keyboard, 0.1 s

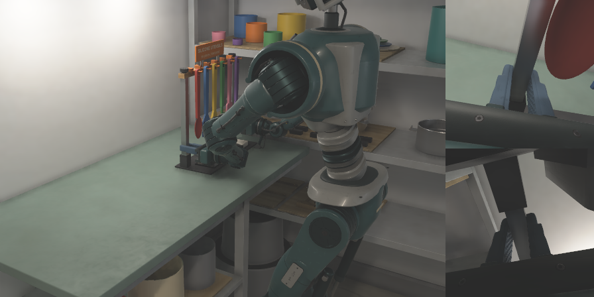R 34 613 2049, -88 0 48, -48 1 -88, 20. L -129 613 1746, -87 -1 49, 49 0 87, 20. Base. Camera 694, 0 33 94, 100 0 0

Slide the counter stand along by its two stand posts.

R> a4 s12 x20 L> a5 s12 x18
